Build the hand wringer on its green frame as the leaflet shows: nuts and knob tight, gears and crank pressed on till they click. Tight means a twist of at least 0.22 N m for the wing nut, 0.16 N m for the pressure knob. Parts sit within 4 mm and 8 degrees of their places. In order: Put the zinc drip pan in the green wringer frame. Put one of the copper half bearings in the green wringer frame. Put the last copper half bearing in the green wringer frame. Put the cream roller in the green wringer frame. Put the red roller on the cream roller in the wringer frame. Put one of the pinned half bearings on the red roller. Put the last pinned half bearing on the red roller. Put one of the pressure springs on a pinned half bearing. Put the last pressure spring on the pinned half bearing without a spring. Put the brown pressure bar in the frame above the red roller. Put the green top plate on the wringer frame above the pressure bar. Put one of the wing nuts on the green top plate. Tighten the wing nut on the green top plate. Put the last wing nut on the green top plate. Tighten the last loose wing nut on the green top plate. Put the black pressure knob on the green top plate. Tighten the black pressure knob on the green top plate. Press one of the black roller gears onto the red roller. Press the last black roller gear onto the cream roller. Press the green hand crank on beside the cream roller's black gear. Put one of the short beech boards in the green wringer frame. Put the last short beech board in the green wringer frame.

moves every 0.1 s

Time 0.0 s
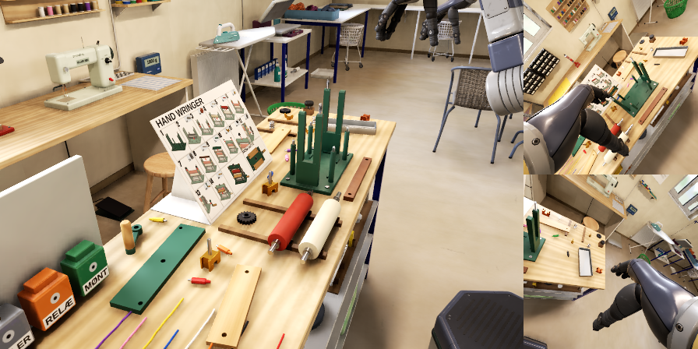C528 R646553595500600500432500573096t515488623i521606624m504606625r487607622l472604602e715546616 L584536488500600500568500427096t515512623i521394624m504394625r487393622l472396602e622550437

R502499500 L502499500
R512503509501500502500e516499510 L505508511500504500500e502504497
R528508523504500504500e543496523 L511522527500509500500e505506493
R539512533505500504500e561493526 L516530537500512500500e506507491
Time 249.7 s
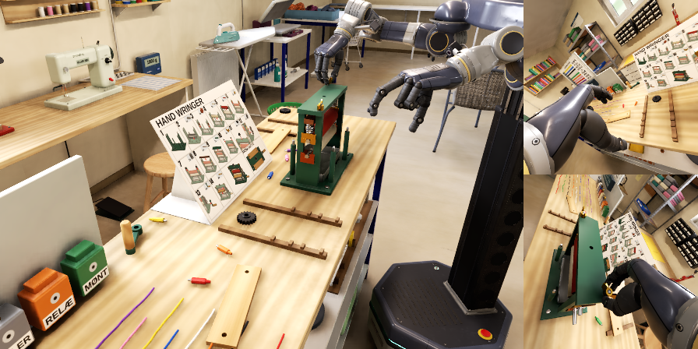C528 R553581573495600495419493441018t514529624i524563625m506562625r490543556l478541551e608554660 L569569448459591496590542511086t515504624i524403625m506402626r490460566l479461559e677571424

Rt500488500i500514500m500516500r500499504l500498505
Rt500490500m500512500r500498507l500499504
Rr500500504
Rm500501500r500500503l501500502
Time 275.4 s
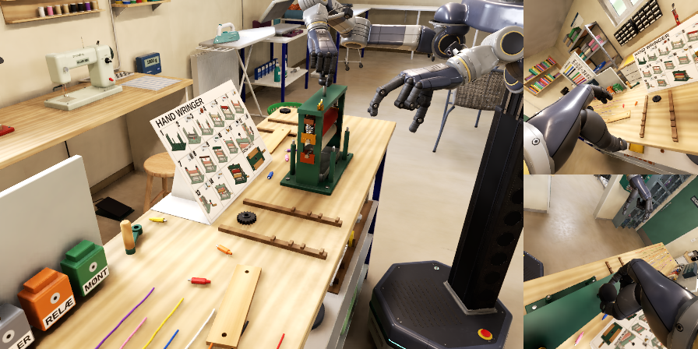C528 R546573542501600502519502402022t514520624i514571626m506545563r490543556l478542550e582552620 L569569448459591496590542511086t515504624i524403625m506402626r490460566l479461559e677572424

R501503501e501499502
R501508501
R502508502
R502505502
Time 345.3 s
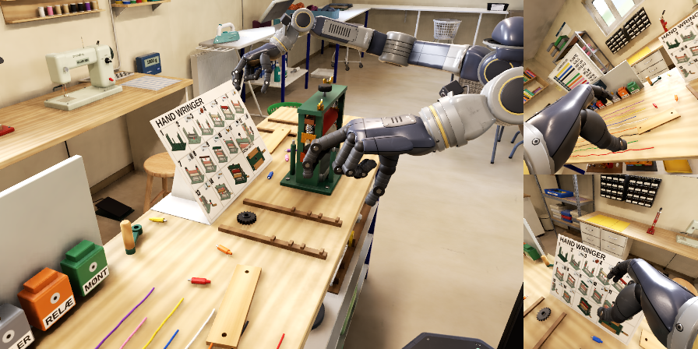C528 R491578532485587454403495523061t515508624i524584625m506585625r490540566l479539559e602555558 L530569378459591507590542486086t515504624i524403625m506402626r490460566l479461559e627572327

R488519453512498497500e478493478
R493524456511498498500
R498530458510499497500
R501533459509499497500
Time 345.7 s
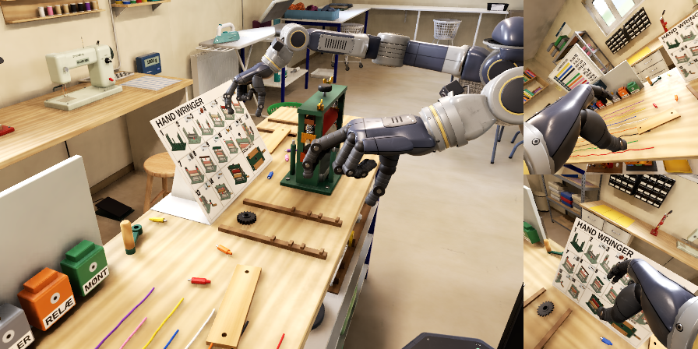C528 R488590513490594469402496520061t515508624i524584625m506585625r490540566l479539559e594554550 L530569378459591507590542486086t515504624i524403625m506402626r490460566l479461559e627572327

R502534460509498498500e487504482
R502534460509498498500e486504479
R502534460508499498500e484506475
R502534460508499497500e484506471
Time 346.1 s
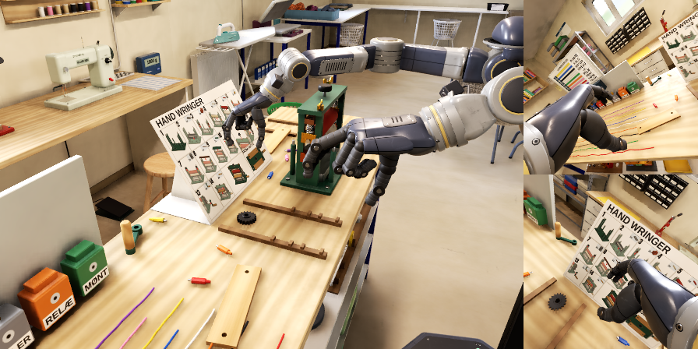C528 R488606495494598481401497517061t515508624i524584625m506585625r490540566l479539559e588556541 L530569378459591507590542486086t515504624i524403625m506402626r490460566l479461559e628572327

R502534461508499497500e483507466
R502534461509499498500
R503533462509499498500
R503530464508499498500
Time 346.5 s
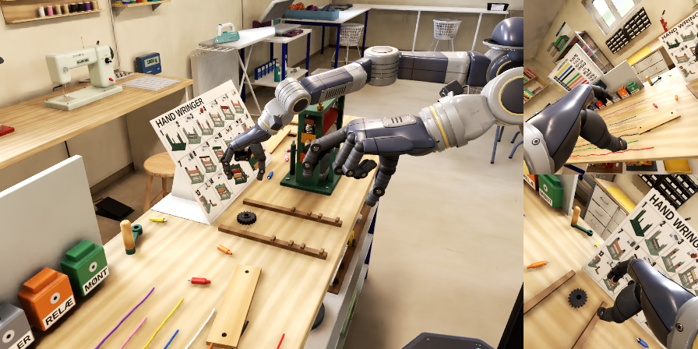C528 R489621478499600495401500515061t515508624i524584625m506585625r490540566l479539559e581560525 L530569378459591507590542487086t515504624i524403625m506402626r490460566l479461559e627572327

R502521475505499499500
R502511486503499500500
R502506494
R502505496501500500500
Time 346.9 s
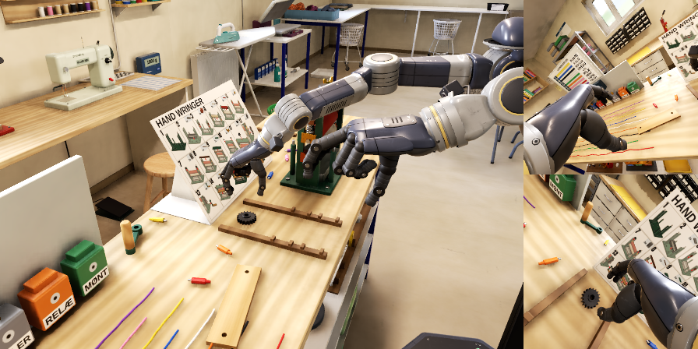C528 R489627472499600499401499514061t515508624i524584625m506585625r490540566l479539559e579563516 L530569378459591507590542486086t515504624i524403625m506402626r490460566l479461559e627572327

R501504497
R501504496
R501503498500500500500
R502502500
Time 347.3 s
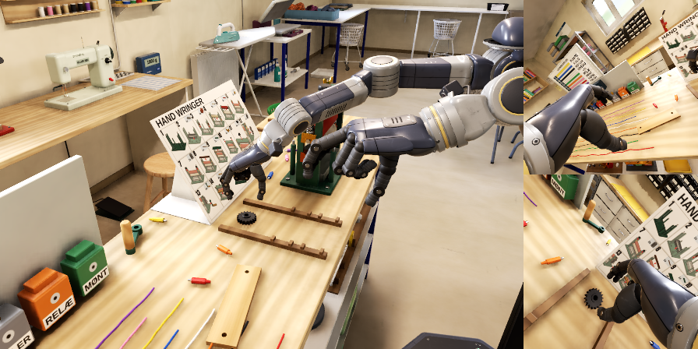C528 R489629470500600500401500514061t515508624i524584625m506585625r490540566l479539559e579564514 L530569378459591507590542486086t515504624i524403625m506402626r490460566l479461559e627572327

R502501501
hold
hold
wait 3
R502499502
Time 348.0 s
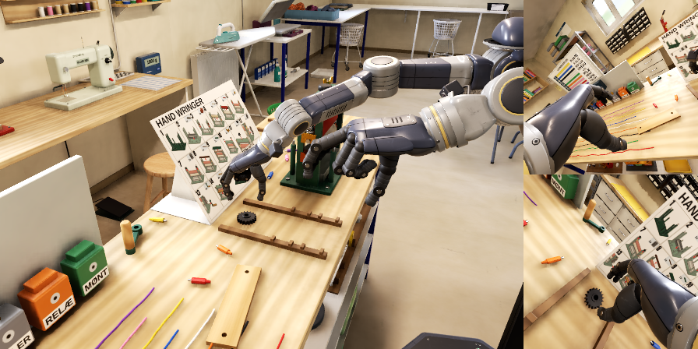C528 R489629470500600500401500514061t515508624i524584625m506585625r490540566l479539559e579564514 L530569378459591507590542486086t515504624i524403625m506402626r490460566l479461559e627572327

hold
hold
hold
R503513501t500499500i500502500m500501500
R504527501501500499500e500511491
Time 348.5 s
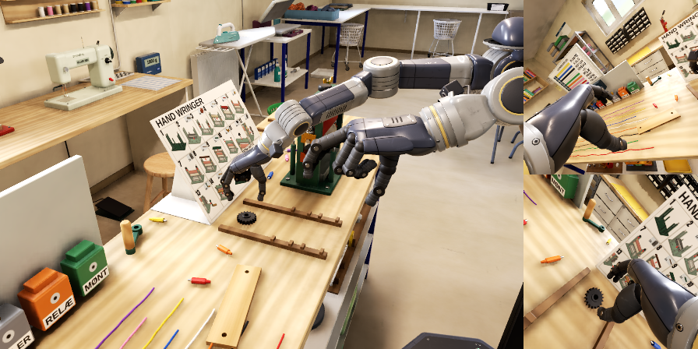C528 R490631471500600500401500514062t515508624i524585625m506585625r490540566l479539559e579565514 L530569378459591507590542486086t515504624i524403625m506402626r490460566l479461559e627572327

R504530500
R503524500
R502517501
R502510501
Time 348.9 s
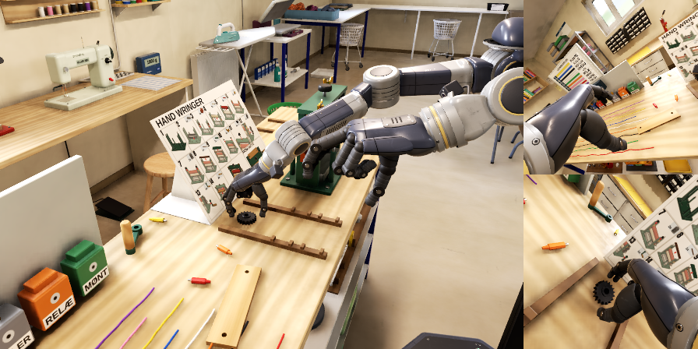C528 R490642471501600501401501514063t515508624i524586625m506586625r490540566l479539559e580570511 L530569378459591507590542486086t515504624i524403625m506402626r490460566l479461559e627572327

R502505501
hold
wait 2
Rt500509500i500491500m500492500
Rt500513500i500488500m500488500
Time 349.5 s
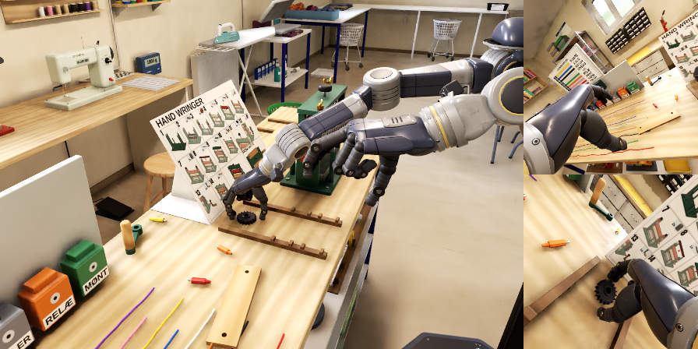C528 R490644471501600501401501514060t515509624i524584625m506584625r490540566l479539559e580571510 L530569378459591507590542486086t515504624i524403625m506402626r490460566l479461559e627572327

Rt500512500i500488500m500488500
Rt500510500i500488500m500488500
Rt500498500i499499500m500498500
Rt501515497i498494499m500495498r500500498l500501499
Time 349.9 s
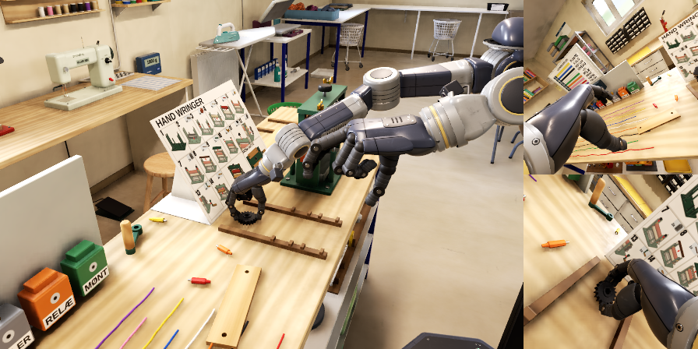C528 R490644471501600501401500514042t515517625i525574626m506573626r490540566l479539559e580571510 L530569378459591507590542486086t515504624i524403625m506402626r490460566l479461559e627572327

Rt503532491i498487497m500489495r500500497l500500498
Rt504542485i498480495m499482493r500500497l501500497
Ri498480494r500500497l501500497
Rt504541485i497477494m499479493r500500497
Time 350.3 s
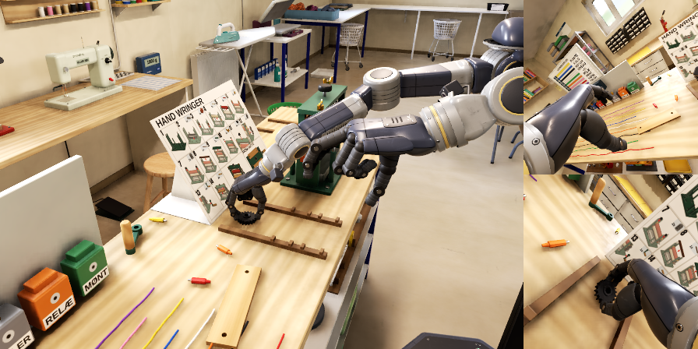C528 R490644471501600501401501514038t515520624i524574626m505573625r490540563l479539556e580571510 L530569378459591507590542486086t515504624i524403625m506402626r490460566l479461559e627572327

Rt503534489i498480495m500483495r500500497l500500498
Rt503529492i498483496m501486496r500500497l500500498
Rt503530491l500500498
Rr500501497l500501498
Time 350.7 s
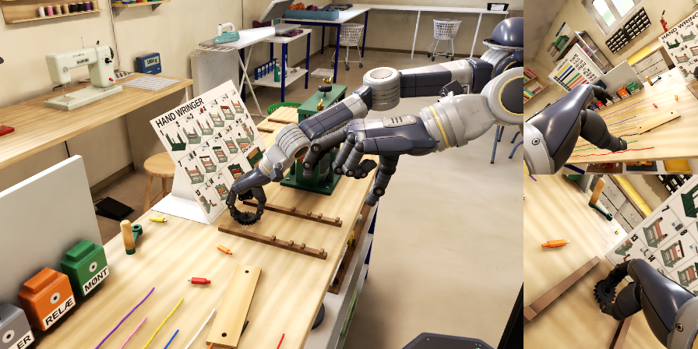C528 R490644471501600501401500514038t515520624i524574625m506572625r490540559l479539554e580571511 L530569378459591507590542486086t515504624i524403625m506402626r490460566l479461559e627572327

hold
hold
R502490500r499501499l500501499
R502480500
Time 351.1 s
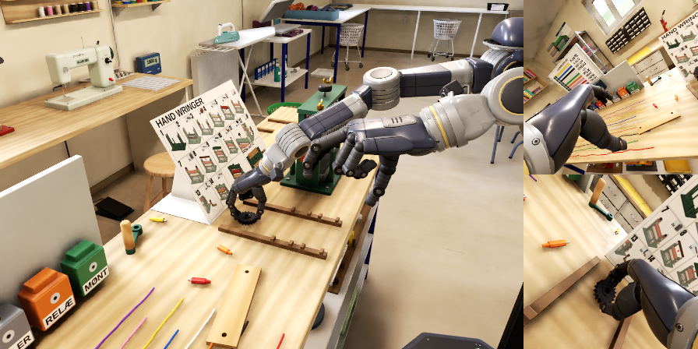C528 R491643471501600501401501514038t515520624i524574625m506572625r490541557l479540552e580571511 L530569378459591507590542486086t515504624i524403625m506402626r490460566l479461559e627572327

R501471501
R502468501t503532490i498482496m499486495r500501499l500501499
R502478501t503536488i498480495m499484494
R502492501t504539485i498478494m499482493r500502499e500494500
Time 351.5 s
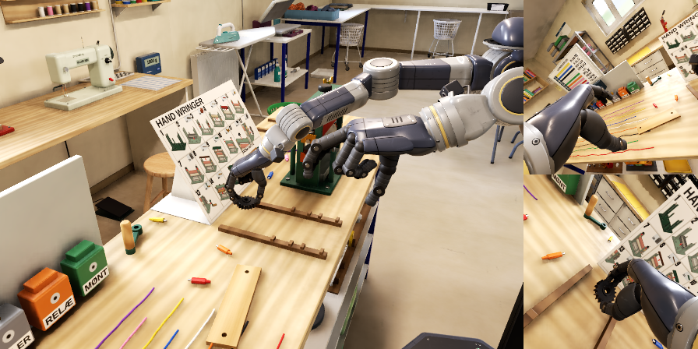C528 R490631471500600501401500514037t515520624i524574625m505572625r490542556l478542551e579565514 L530569378459591507590542486086t515504624i524403625m506402626r490460566l479461559e627572327

Rt504541484i498477494m500481493
Ri497477493
R502496503499500500500m501483493
R506483517496500501500
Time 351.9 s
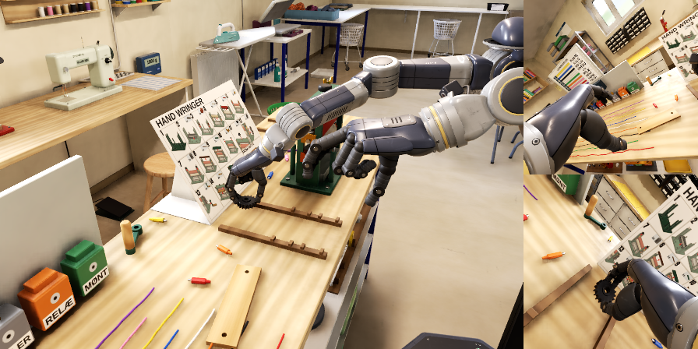C528 R491631471501600500401501514036t514521624i525574625m505571625r490543556l478542551e579564515 L530569378459591507590542486086t515504624i524403625m506402626r490460566l479461559e627572327

R511469533493501502500
R514462541492501503500e515483553
R514461541491501503500e519484549
R514462540491501502500e522488545
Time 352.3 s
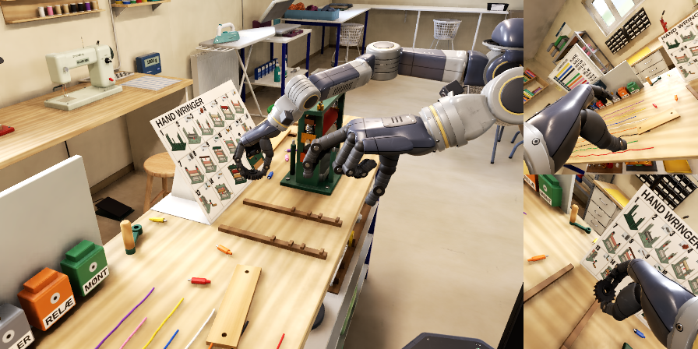C528 R495616486496599489401498515036t514521624i525574625m506571625r490543556l478542551e586557537 L530569378459591507590542486086t515504624i524403625m506402626r490460566l479461559e627572327

R513462538491501502500e524489539
R513463538492501502500e526491536
R514463539492501502500t507540484i496476493e527494533
R513462540491501502500e527494529
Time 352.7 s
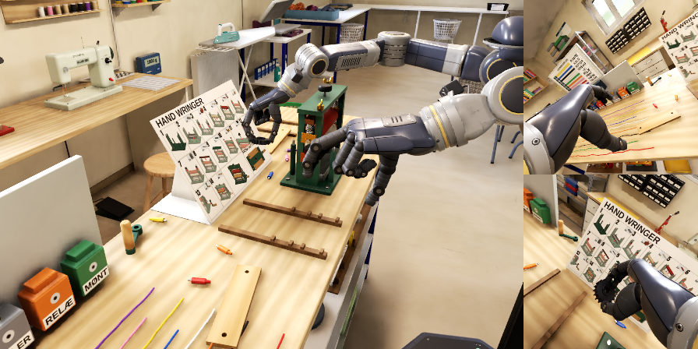C528 R500600503492597476402496517036t514521624i525574625m506571625r490543556l478542551e597553554 L530569378459591507590542486086t515504624i524403625m506402626r490460566l479461559e628572327

R513464540491501502500
R514463539491501502500
R514464539491501502500
R516468541491501502500e525502518
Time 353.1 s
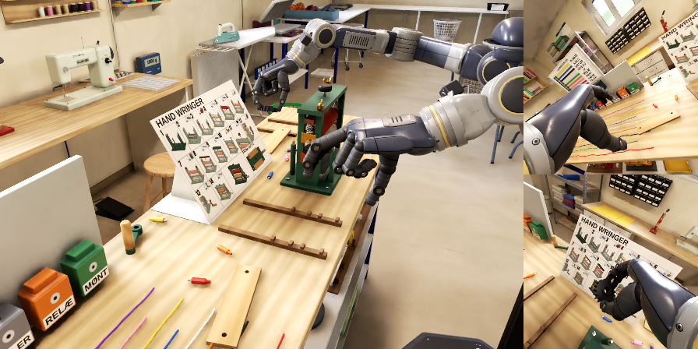C528 R506583520489592463402496520036t515521624i525574625m506571625r490543556l478542551e609553564 L530569378459591507590542486086t515504624i524403625m506402626r490460566l479461559e627572327

R519473544489502503500e527504518
R524481546488502503500e531513518
R527488547487502504500e531521516
R528493547486502504500e533526513
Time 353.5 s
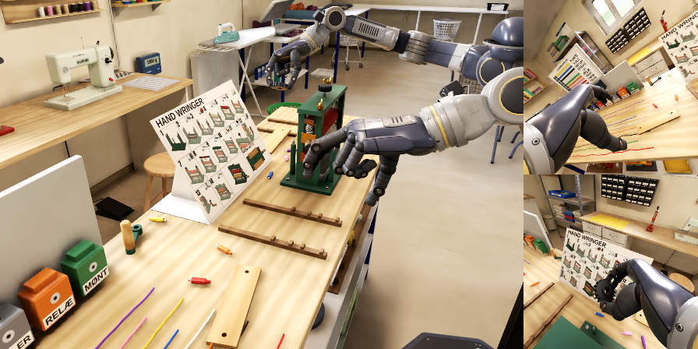C528 R515574539483584448403495523036t515521624i525574625m506571625r490543556l478542551e624558573 L530569378459591507590542486086t515504624i524403625m506402626r490460566l479461559e627572327

R529498547485502504500e532525510
R530501547485502504500
R530501546486502504500
R530501546486502504500
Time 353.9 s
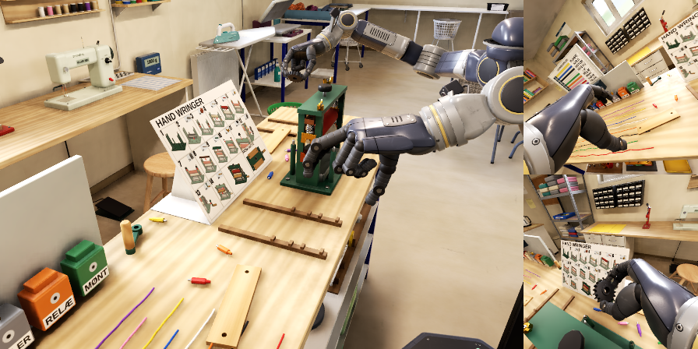C528 R528574560476569432404494528036t515521624i525574625m506571625r490543556l478542551e637570576 L530569378459591507590542486086t515504624i524403625m506402626r490460566l479461559e627572327

R531501546485502504500e517516500
R531502545485502504500
R530502545486502504500
R530505544486501504500
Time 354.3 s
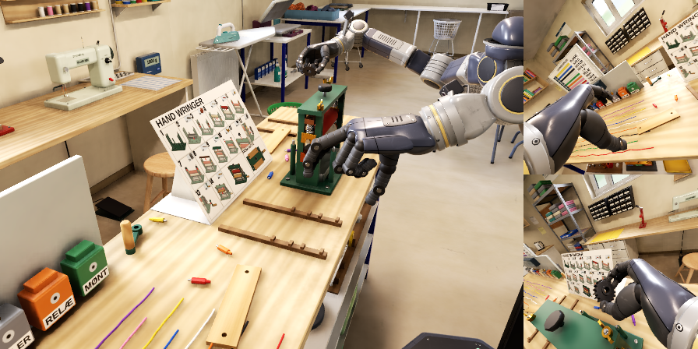C528 R541574580469550419406495533036t515521624i525574625m506571625r490543556l478542551e644577576 L530569378459591507590542486086t515504624i524403625m506402626r490460566l479461559e627572327

R531510542485502504500
R531521535485502504500e504510497
R531533526485502504500e505515496
R527542514487502504500e506523492
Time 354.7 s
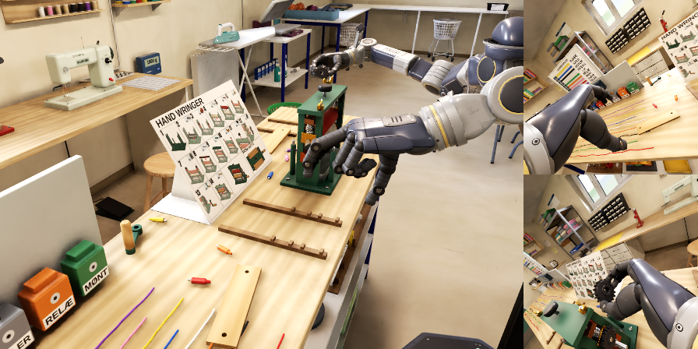C528 R554583596464528411407497536036t515521624i525574625m506570625r490543556l478542551e646582574 L530569378459591507590542486086t515504624i524403625m506402626r490460566l479461559e627572327

R523547504489501503500e505526489
R520550498490501503500e503525488
R519550496491501503500e501523488
R519550496492501502500e496518490
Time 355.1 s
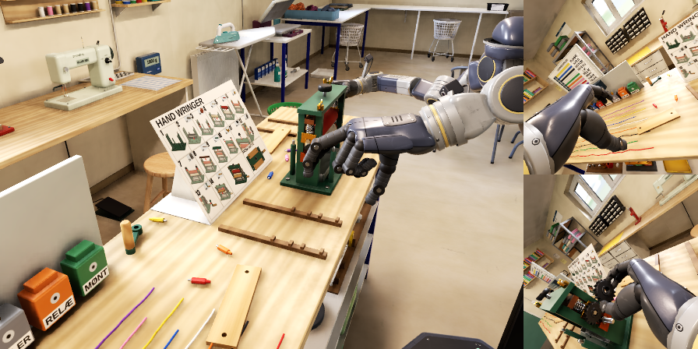C528 R563604597461511409408498539036t515521624i525574625m506570625r490543556l478542551e648593569 L530569378459591507590542486086t515504624i524403625m506402626r490460566l479461559e627572327

R518548495492501502500e490513492
R511537489493501502500e494513491
R503524484496500501500e503516489
R499511485498500500500e507514491
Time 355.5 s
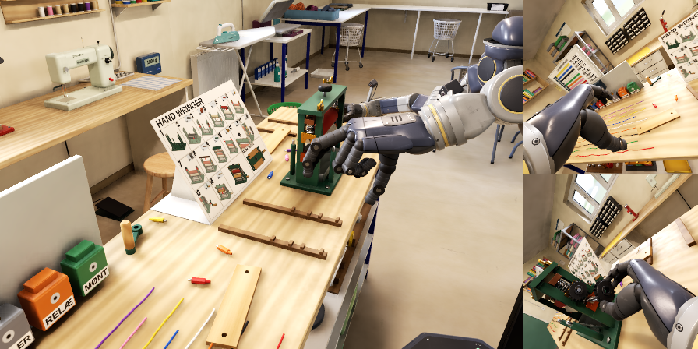C528 R567621593460501408408500540036t515521624i525574625m506570624r490543556l478542551e646600564 L530569379459591507590542486086t515504624i524403625m506402626r490460566l479461559e627572327

R498502490
R499499495
hold
hold
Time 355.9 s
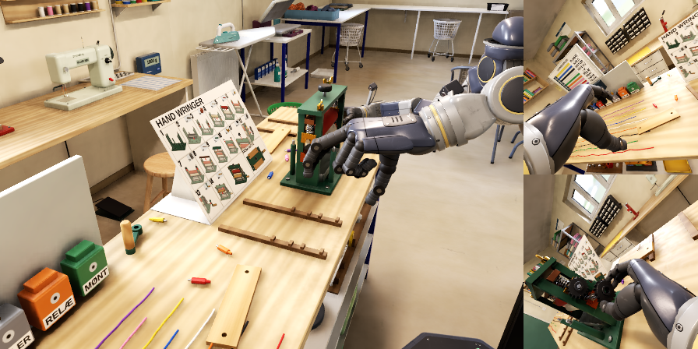C528 R567622590460500409409500540036t515521624i525574625m506570624r490543556l478542551e648603563 L530569378459591507590542486086t515504624i524403625m506402626r490460566l479461559e627572327

R501498499
Rm500484494
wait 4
R501499499
hold
hold
